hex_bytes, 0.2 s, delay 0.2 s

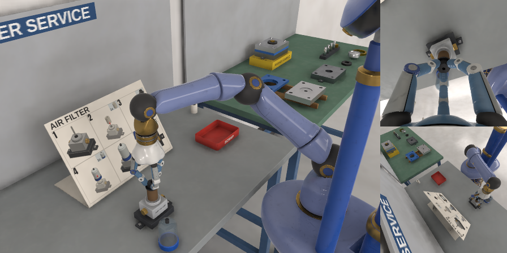R -127 685 810, 0 100 0, 100 0 -6, 18, tips 0 -16 146, 14 8 146, -16 9 146. Base. Camera 1699, -1 52 85, 100 2 0

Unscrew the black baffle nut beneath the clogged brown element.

8088007FE80280077BF6380077183589C85884E74E85A84D800800800
